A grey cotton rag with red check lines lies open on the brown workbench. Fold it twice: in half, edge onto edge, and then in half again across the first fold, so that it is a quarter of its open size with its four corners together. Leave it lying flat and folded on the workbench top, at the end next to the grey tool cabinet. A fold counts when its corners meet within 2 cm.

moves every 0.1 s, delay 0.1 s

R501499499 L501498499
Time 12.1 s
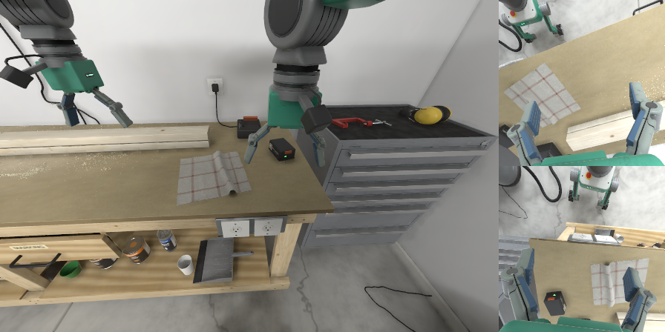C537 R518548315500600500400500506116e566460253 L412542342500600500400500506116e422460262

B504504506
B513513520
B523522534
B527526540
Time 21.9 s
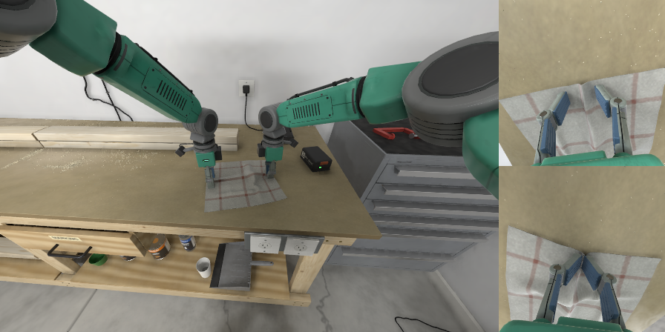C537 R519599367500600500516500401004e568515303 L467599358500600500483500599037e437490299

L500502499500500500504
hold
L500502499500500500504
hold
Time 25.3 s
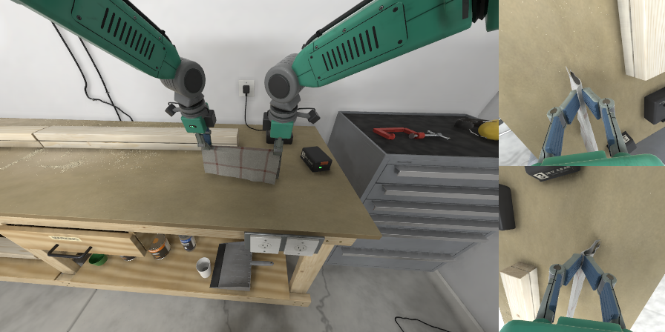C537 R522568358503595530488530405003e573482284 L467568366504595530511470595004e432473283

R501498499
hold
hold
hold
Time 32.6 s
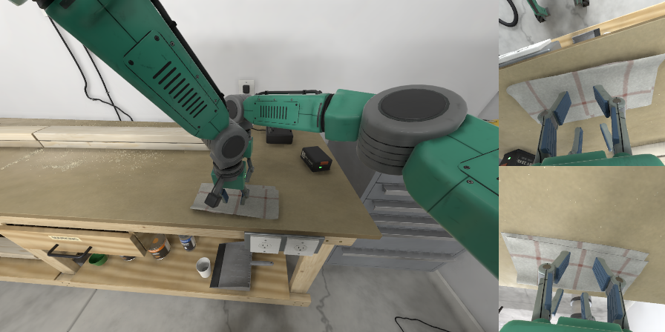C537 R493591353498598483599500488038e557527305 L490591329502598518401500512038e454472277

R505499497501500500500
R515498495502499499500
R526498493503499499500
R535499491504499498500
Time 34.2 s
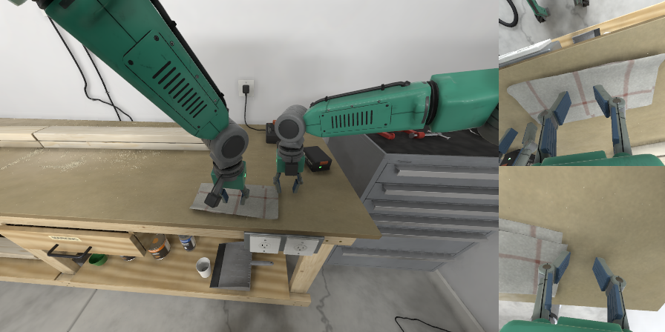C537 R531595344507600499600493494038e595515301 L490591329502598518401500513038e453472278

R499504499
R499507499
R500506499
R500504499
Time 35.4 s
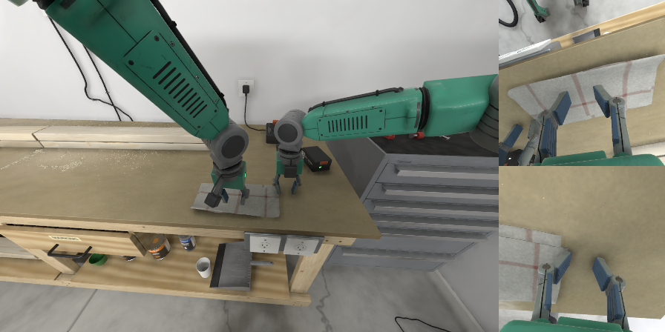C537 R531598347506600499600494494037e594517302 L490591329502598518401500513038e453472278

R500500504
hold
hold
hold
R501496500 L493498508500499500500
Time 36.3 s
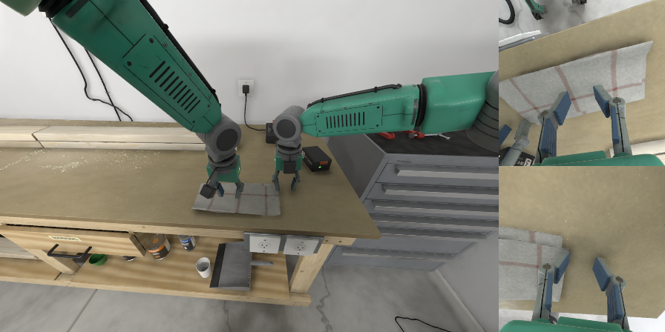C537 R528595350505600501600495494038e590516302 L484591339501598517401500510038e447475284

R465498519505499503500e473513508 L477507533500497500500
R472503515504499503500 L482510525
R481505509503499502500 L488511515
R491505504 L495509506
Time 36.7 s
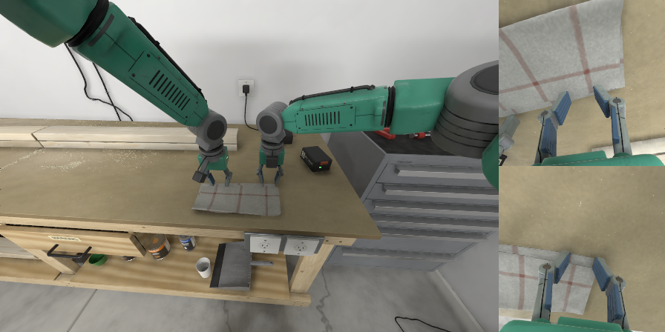C537 R516596357501600507600499495038e581520304 L475595351501599517400500507038e442482291

R498505500 L499507501
R501504499501500501500 L501504499
R501503498 L501502499
L500502499500499500500
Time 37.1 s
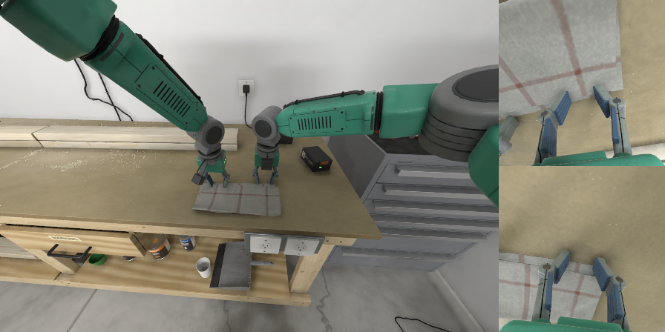C537 R514598358500600509600500496038e581521305 L474598353501598517400500507038e443483293

hold
L498501499500498500500
L496502499500497500500
L495502500500497500500
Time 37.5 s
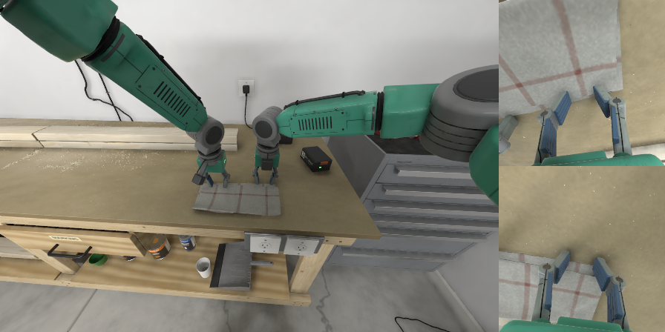C537 R514598358500600509600501496038e581521305 L474598353501598517400500505038e443483293

L495501500500498501500
L495501500500498501500
L496502500500498500500
hold
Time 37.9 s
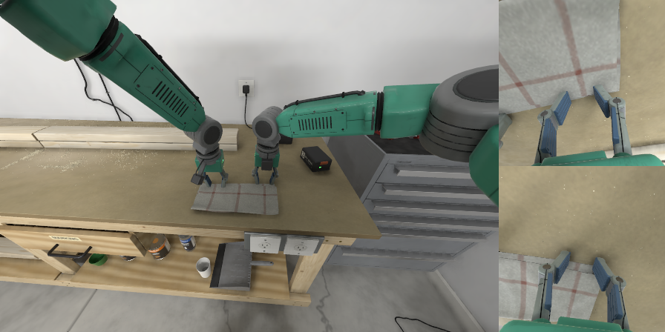C537 R514598358500600509600501496038e580521305 L472598354500598518400500501038e442483293

hold
hold
L497501499500498501500
L496501499500497501500
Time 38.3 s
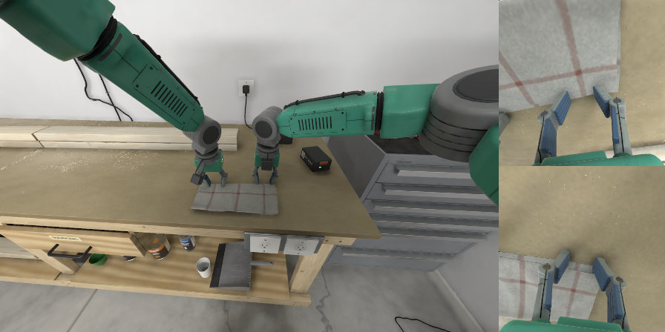C537 R514598358500600509600501496038e580521305 L472598354500598518400500500038e442483293

L496502500
L496502500500498501500
hold
R501501499 L498501499
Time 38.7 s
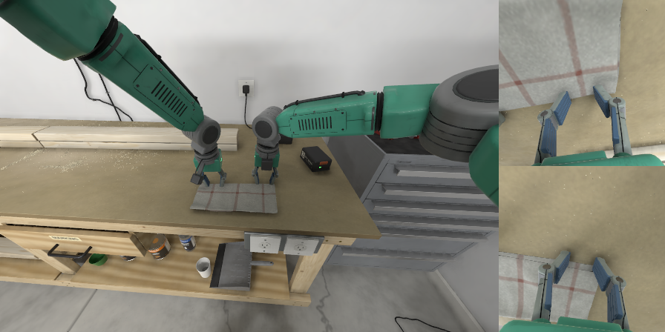C537 R514598358500600509600501496038e580522305 L471598354499598518400500497038e443483293

R500496499 L498496499
R499490499 L499491497e494498499
R494484499495500500500 L503485485500501500500e495490492
R487481498491500500500 L507482472500502500500
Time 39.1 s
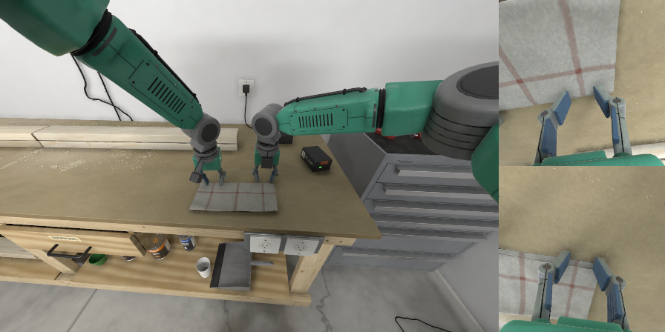C537 R513595358500600505600500496038e579520304 L471595351499598517400500497038e441480290

R483486496491499500500 L512486469500503500500
R481492496492499501500 L515492473
R481495497493500501500 L516495476500502500500
R480496497493500500500 L517496476
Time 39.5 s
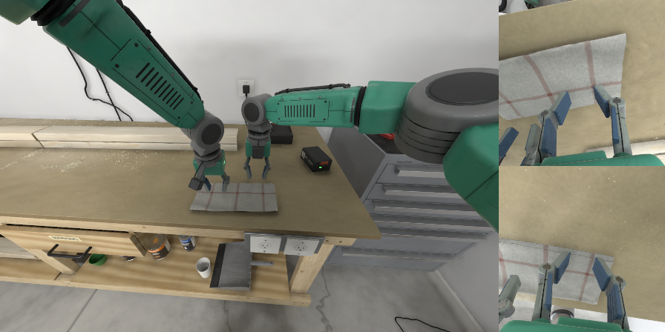C537 R505591357499600492600500496038e569523305 L477591340500598518400500501038e446474282

R473497492493500500500 L523497473500501500500
R468498489494500501500 L529498473499502500500
R473499490496500500500 L525499481
R483500493498500500500 L517500490
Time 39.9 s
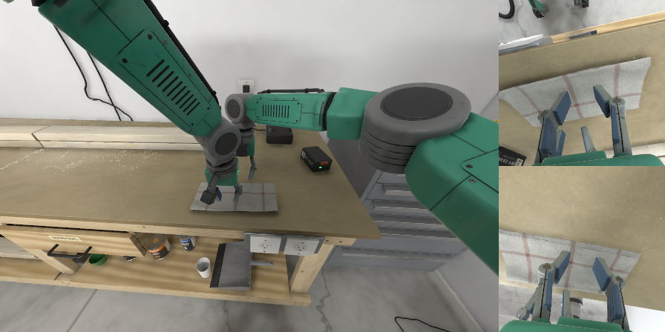C537 R493590354499599483600500496038e554528304 L488591330500598517400499503038e454472277

R492500496 L509500495
Re497507501
hold
hold
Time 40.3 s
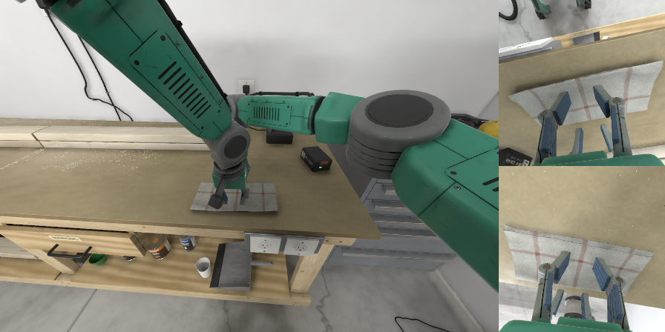C537 R491591353499598482600500496038e553529304 L490591329500599517400500503038e456472276

R500505498500499500500 L499505500
R498511498500498500500 L499511501501499500500
R497513499500498500500 L499513502501498500500
R498511499 L499512501500498500500
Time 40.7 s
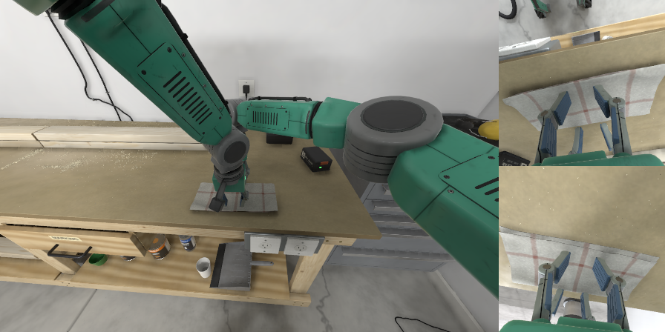C537 R490596353500598482600500499038e551532304 L489596330500598518400500501038e458474278

R500509498501499500500 L499509499
R501506498 L500506498
R501502498
R501502499500500500497 L500502499500500500497
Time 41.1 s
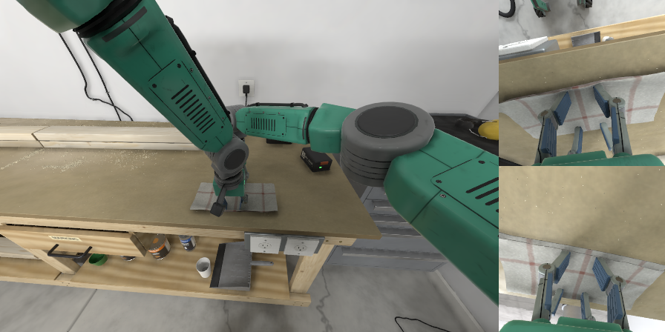C537 R489598353500599483600500499038e551533304 L489598330500598518400500501038e460476280

R501502499499500500500
R501501499499500500504 L500502499501500500504
hold
R501501499500500500490 L500502499500500500492
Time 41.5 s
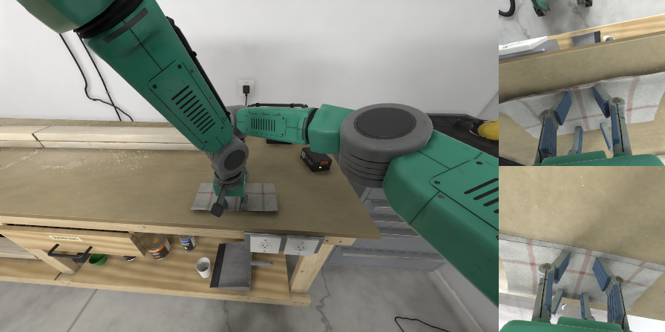C537 R489598353499598482600501500032e551533304 L489598330500598519400500501032e460476279

hold
R501501499499500499497 L500502499500500500496
R501501499500500499500
R501501499501500500493 L500502499499500501493
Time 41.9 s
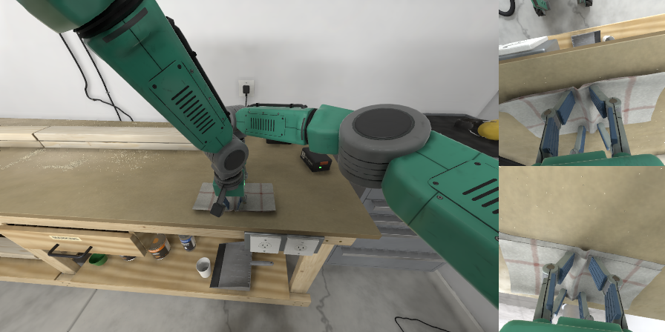C537 R489598353499598482600500500025e550534304 L489598330500598518400500501026e460476280

R502501499500500500500
R502501499499500500490 L500502499501500500490
L500502499501500500500
R501501499500500499495 L500501499499500500495
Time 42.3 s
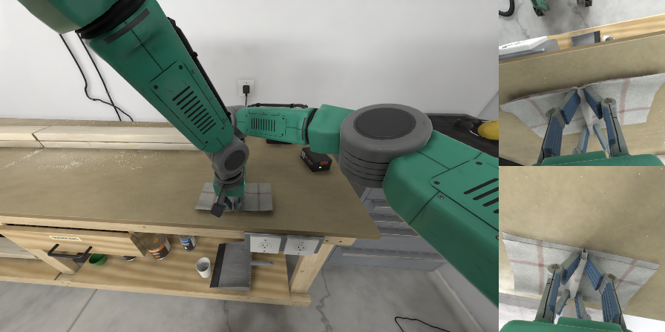C537 R489598353499598482600501500009e551534304 L489598330500598518400500501010e460476279

R501501499500500499495 L500501499499500500495
L500501499501500500500
hold
R501501499501500500500 L500501499499500500500
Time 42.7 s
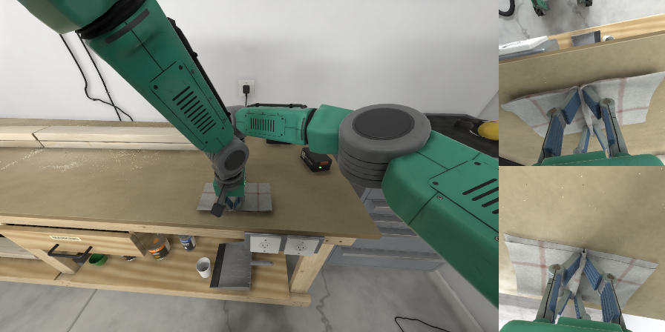C537 R489598353500598482600500500006e550534304 L489598330500598518400500501006e460476279

hold
hold
hold
hold
R502490499500501501500 L500490499500500502500
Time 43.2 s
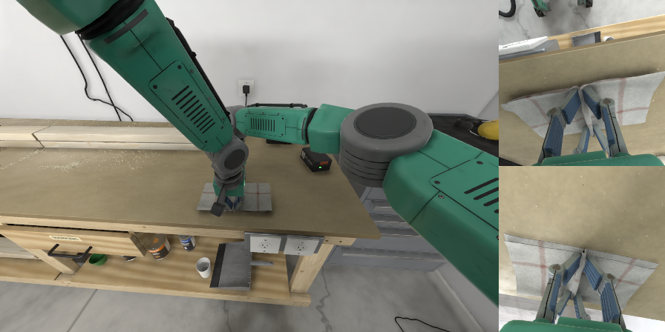C537 R489598353500598483600500500006e551533304 L489598330500598517400500501005e459476280

R503477499500502503500 L501477499500501504500
R505463498500503506500 L502464498500503506500e493487487
R506456497500504509500 L503457497500504508500e492486485
R508453498501505511500 L504454498501505510500e491489488
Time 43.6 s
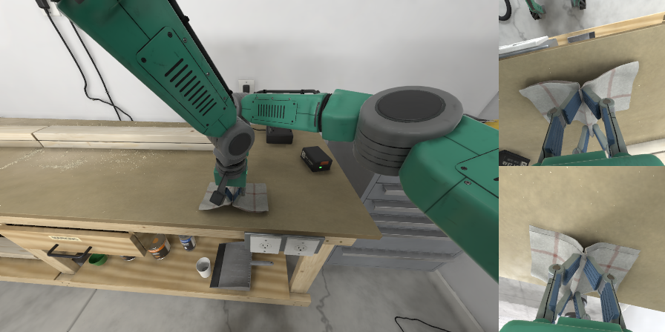C537 R491582352489598483599511494006e559525305 L490582330491598518401490505005e457470273

R509454499501505511500 L504456498501506512490e490492493
R509460499501505511500 L503462499501505511500e492496497
R507470499501504509500 L502471499501503509500e498498498
R504483499500502505500 L502484499e502500500
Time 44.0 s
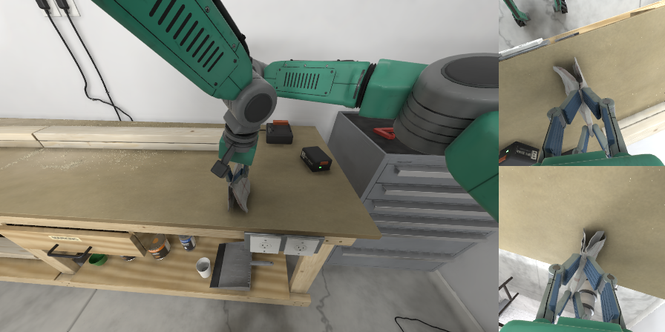C537 R494569352475596486597524489006e572517304 L491568330479596520403477511004e454467269

L501494499500501502500
hold
hold
hold
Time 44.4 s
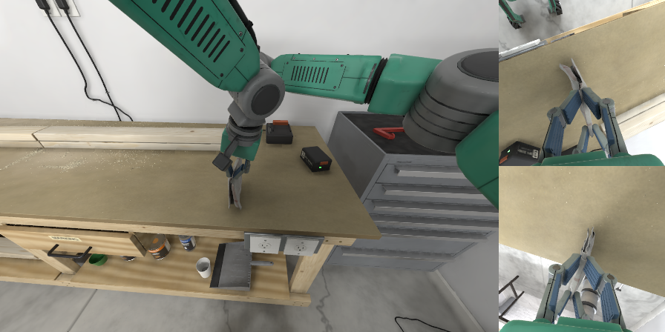C537 R494567352474595486596525488006e572517304 L491567330478595521404475512004e454467268

hold
hold
hold
hold
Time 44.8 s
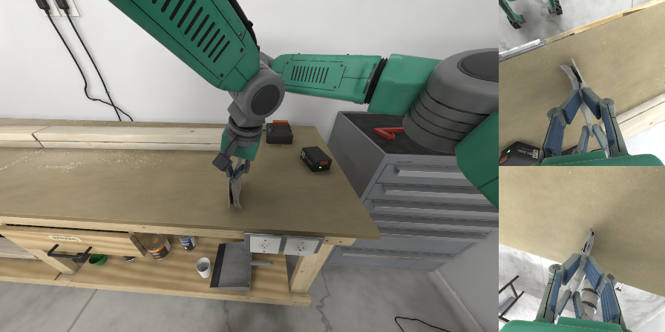C537 R494567352474595485596525488006e572517304 L491567330478595521404475512004e454467268

hold
hold
hold
hold
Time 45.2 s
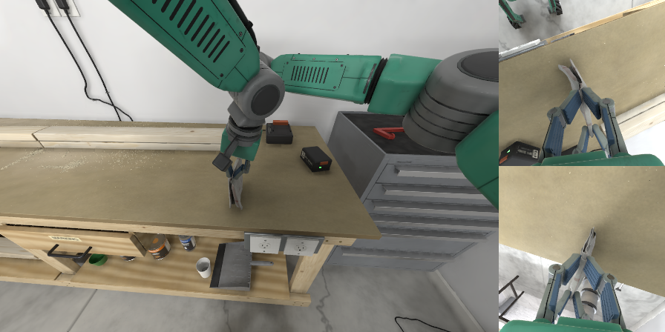C537 R494567352474595485596525488006e572517304 L491567330478595521404475512004e454467268

hold
hold
hold
hold
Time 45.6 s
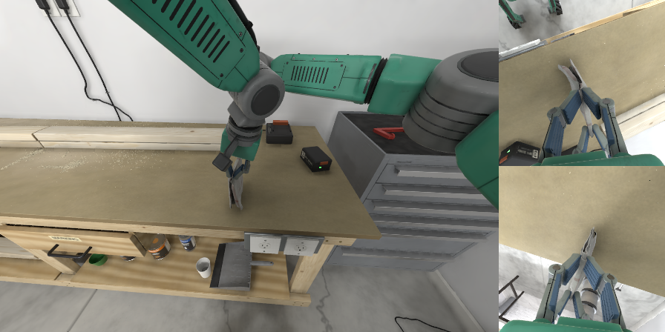C537 R494567352474595486596525488006e572517304 L491567330478595521404475512004e454467268

hold
hold
hold
L500499498e491505511
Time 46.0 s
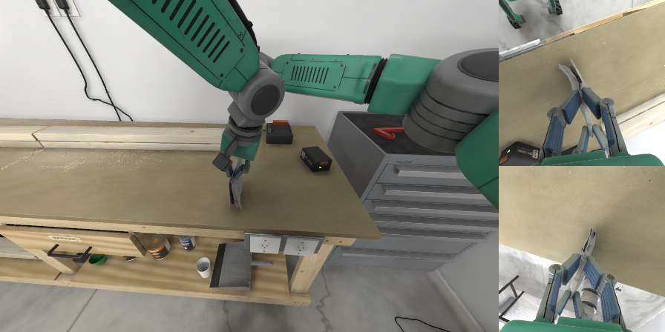C537 R494567352474595486596525488006e572517304 L491568330478595521404475512004e454467268

Le479508522
Le472511529
Le471515531
Le471519532
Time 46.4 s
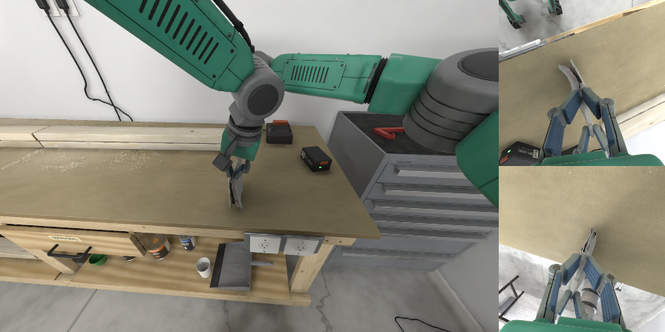C537 R494567352474595486596525488006e572517304 L491567330478595521404475512004e443470278

Le472522532
R500498499 Le474524531
Le476528530
Le478531529
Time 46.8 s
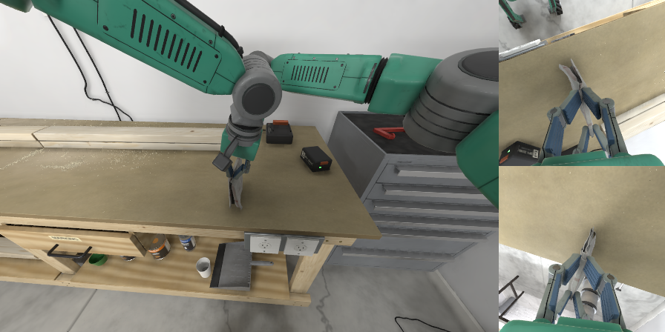C537 R494567352474595486596525488006e572517304 L491567329478595521404475512004e431480291

Le481533528
Le483535527
Le486537525
R506501498500500501500 L505502498500500501500
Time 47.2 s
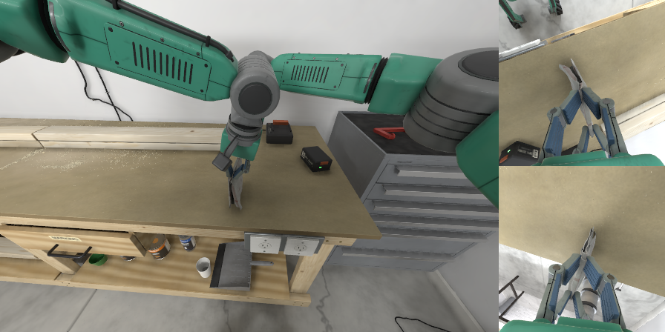C537 R494567352474595486596525488006e573517304 L491568329478595520404475512004e423494302

R513505497501500502500e517508502 L513506497500500502500
R525513496501500504500 L525512495501500504500
R535521494501500506500 L534521494501500506500
R541528494501500507500 L540529493501500507500e554519506
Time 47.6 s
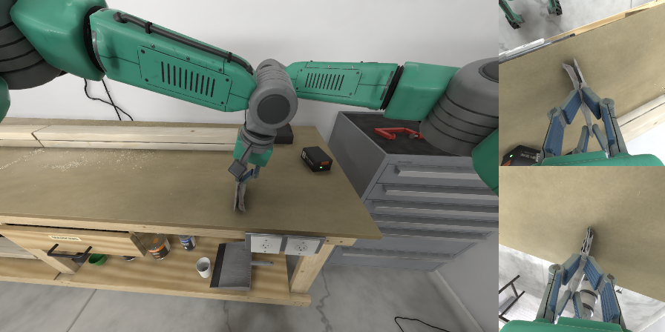C537 R504573351469594487595530489006e587520304 L501573328473594521405470512004e436498304

R543532493500500508500 L543532493501500507500e556525504
R541533493500500507500 L541533493501500507500e554531502
R536531494501500506500 L536532493501500506500e548533500
R530527495501500505500 L530528494501501505500e542530497
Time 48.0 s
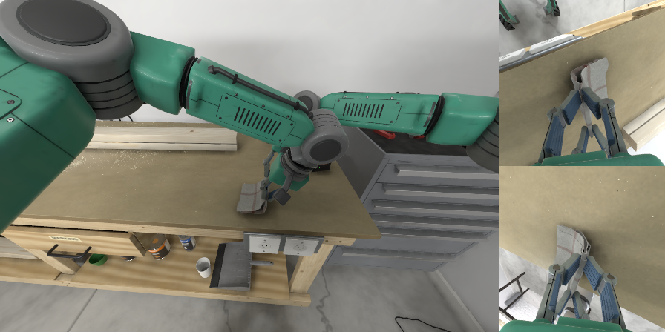C537 R522590349458590488591541489006e606529300 L519590326461590521410459511004e458510305

R526521495501500505532 L525521495501501504534e535524494
R516511497 L516511496501500502500
R505503498 L505503497
L498499499
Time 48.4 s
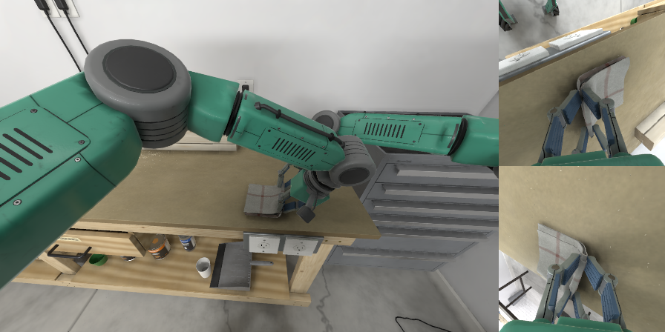C537 R528594348454588488589544489029e614534297 L525594325458588522411455511004e468516303

hold
hold
hold
hold
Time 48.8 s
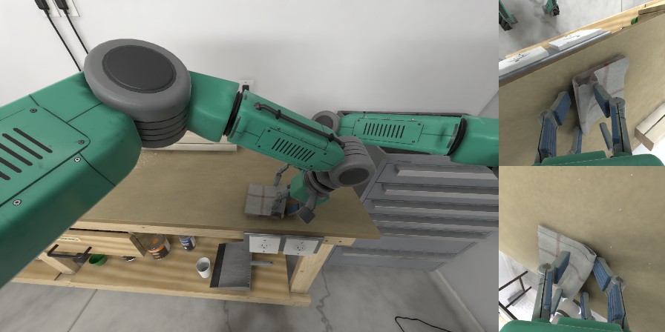C537 R528594348455588488589544489038e614534298 L525594325459588522411456511038e468516303

R500498499
R504498499499500496500 L503499498500500495500
R509498498498500490500 L509498498499500489500
R510498497498500486500 L510498498498500486500
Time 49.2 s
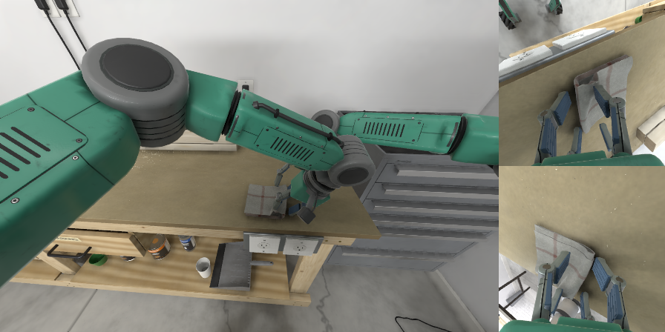C537 R530594348461591487592538488038e613532298 L527594325466591522408463511038e466515304

R508499497499500484500 L509500498498500485500
R505502498499500484500e481492507 L505503498498500485500e479507511
R502504499498500485500 L502504498498500485500
R500505500498500485500 L500505499498500485500
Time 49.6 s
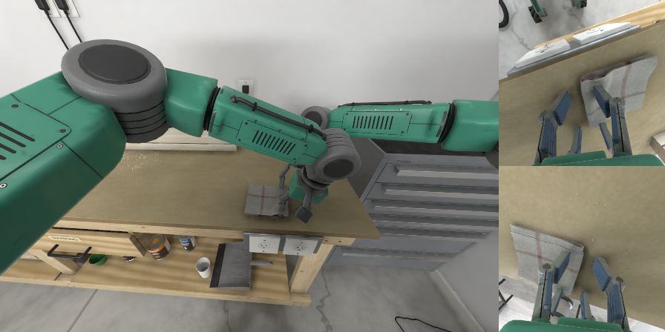C537 R533596347485598484598513488038e605527300 L530596324490598519402487512038e457516308

R499504499498500485500 L498505500498501485500
R498502498499500489500 L498503499498500489500
hold
L500499499500500499500
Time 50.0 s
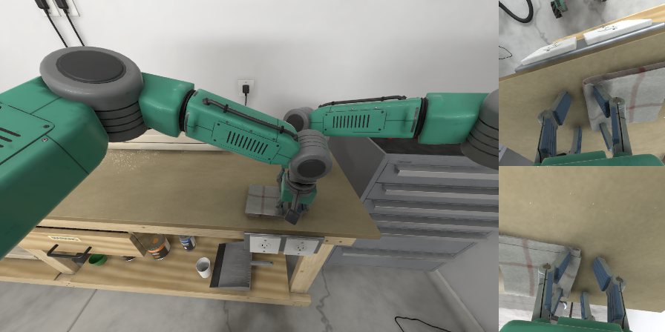C537 R533597347498599483599500488038e598524302 L530598325502599517401500512038e449517310

R501499499
hold
L499499499
R499494499 L499493499
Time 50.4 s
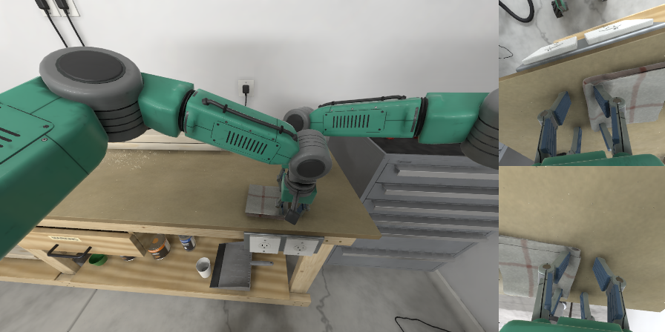C537 R534597347498599483599500488038e598524302 L530598325502598517401500512039e449517310

R499486499499500500507 L499486499500500500507e498498500
R500473499 L500474498e497492498
R500462499500500500540 L501462498500500500540e497486496
R501455499501500500537 L501455497500500500540e497482494
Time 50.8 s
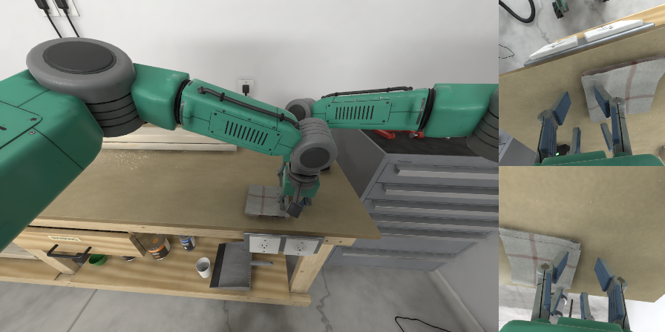C537 R534587347497598483599501488062e598519301 L531587324502598517401500512054e448513309

R501454499 L501454497500500500526e498482493
R501460500 L500460498e499485494
R500468501 L499469499e499489495
R499481500 L499481499e500495498
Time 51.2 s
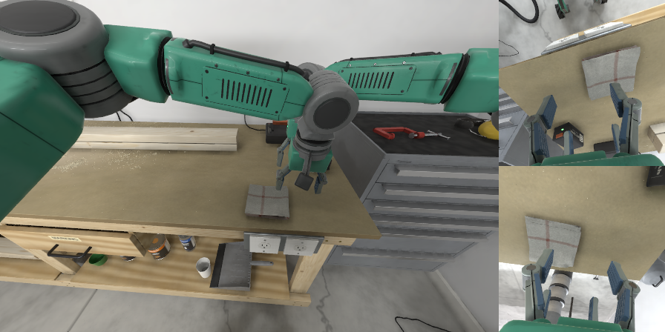C537 R535570348497599483599501488080e598512299 L531570324502598517401500512080e446505306

hold
L499498499
R499499499
hold
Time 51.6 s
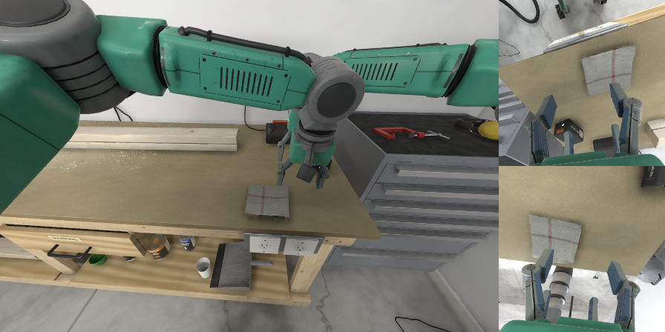C537 R535569348497599483599501488080e597511298 L531569324502599517401500512080e446505306

hold
hold
R497499499 L498498499
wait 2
L499499499
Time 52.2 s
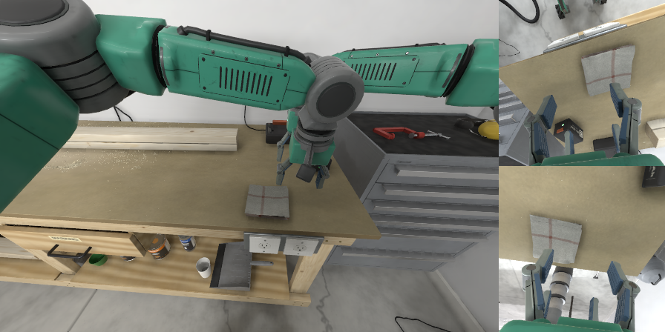C537 R534569348497599483599501488080e597511299 L531569324502599517401500512080e446504306

hold
hold
hold
hold
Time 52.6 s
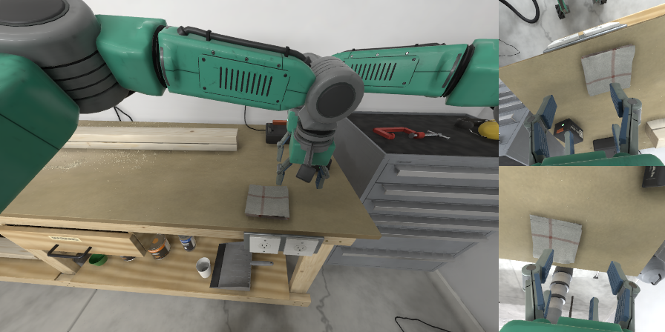C537 R534569348497599483599501488080e597511299 L531569324502599517401500512080e446504306

hold
hold
hold
hold
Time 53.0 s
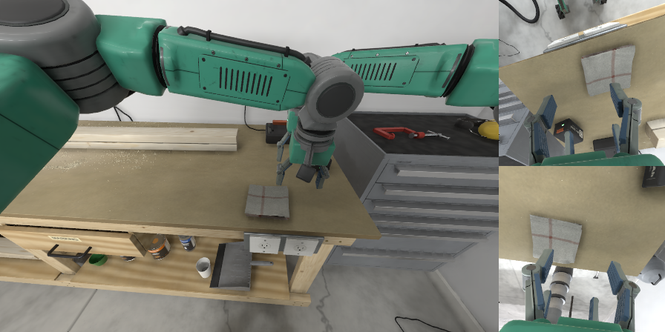C537 R534569348497599483599501488080e597511299 L531569324502599517401500512080e446504306

done
